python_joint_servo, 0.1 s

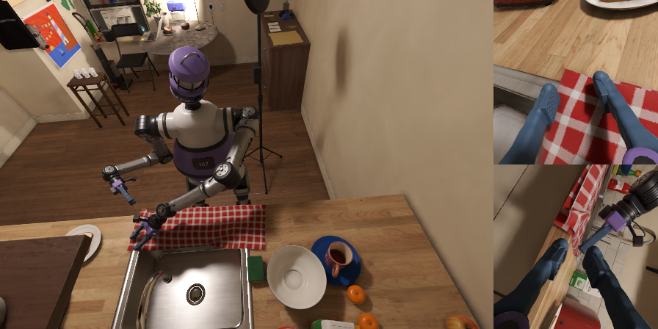R joints -20 4 55 123 94 -93 23, 309 -386 28, 72 64 -27, 20 18 96, 20. L joints 82 -18 -113 60 28 -18 -106, 526 -306 25, 44 -77 -47, -87 -50 0, 42. Torso joints 262. Camera 925 241 1004, -63 -1 -78, 6 100 -6
right.servo_j([-0.342, 0.073, 0.968, 2.140, 1.644, -1.629, 0.400])
right.gripper.move(0.020)
left.servo_j([1.435, -0.310, -1.975, 1.045, 0.494, -0.310, -1.857])
left.gripper.move(0.042)
torso.move(0.262)

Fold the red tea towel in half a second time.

left.servo_j([1.432, -0.311, -1.975, 1.043, 0.492, -0.309, -1.857])
left.gripper.move(0.032)
